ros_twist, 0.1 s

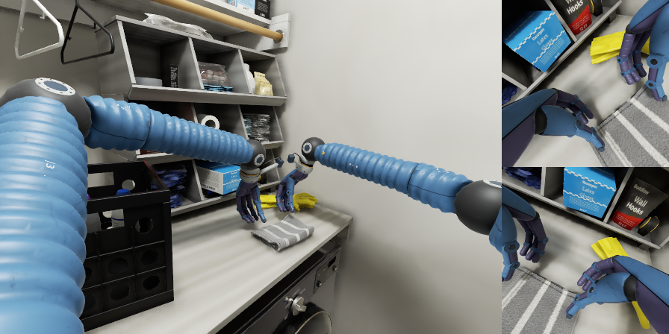R 894 38 64, -44 6 -90, 79 51 -35, 40, tips 15 14 144, 23 69 142, 6 69 142, -10 70 137. L 814 145 58, -19 -35 -91, -77 -52 37, 40, tips 15 -14 144, 23 -69 142, 6 -69 142, -11 -70 138. Camera 26 175 432, 97 1 -24, 2 -100 5

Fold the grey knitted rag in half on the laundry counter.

right_twist: {linear: {x: -0.022, y: 0.023, z: -0.082}, angular: {x: 0.02, y: 0.01, z: 0.05}}
right_gripper: {position: 0.040}
right_thumb: {thumb_x: 0.000, thumb_y: 0.000, thumb_z: 0.000}
right_index: {index_x: 0.000, index_y: 0.000, index_z: 0.000}
right_middle: {middle_x: 0.000, middle_y: 0.000, middle_z: 0.000}
right_ring: {ring_x: 0.000, ring_y: 0.000, ring_z: 0.000}
left_twist: {linear: {x: -0.005, y: -0.006, z: -0.067}, angular: {x: 0.00, y: 0.00, z: 0.00}}
left_gripper: {position: 0.040}
left_thumb: {thumb_x: 0.000, thumb_y: 0.000, thumb_z: 0.000}
left_index: {index_x: 0.000, index_y: 0.000, index_z: 0.000}
left_middle: {middle_x: 0.000, middle_y: 0.000, middle_z: 0.000}
left_ring: {ring_x: 0.000, ring_y: 0.000, ring_z: 0.000}
